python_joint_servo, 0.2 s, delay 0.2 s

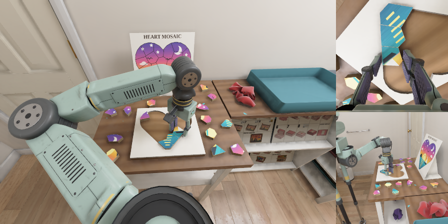R joints -53 99 70 132 70 99 141, 551 -82 891, 0 0 -100, 68 73 0, 46. Torso joints 586. Base. Head -5 46. Camera 236 -7 1316, 69 -6 -72, -9 -100 0
arm.servo_j([-0.929, 1.726, 1.225, 2.296, 1.225, 1.719, 2.469])
arm.gripper.move(0.046)
torso.move(0.586)
base.move(0.000, 0.000, 0.000)
head.move(-0.091, 0.800)

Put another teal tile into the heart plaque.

arm.servo_j([-0.893, 1.760, 1.178, 2.255, 1.175, 1.743, 2.463])
head.move(-0.093, 0.800)
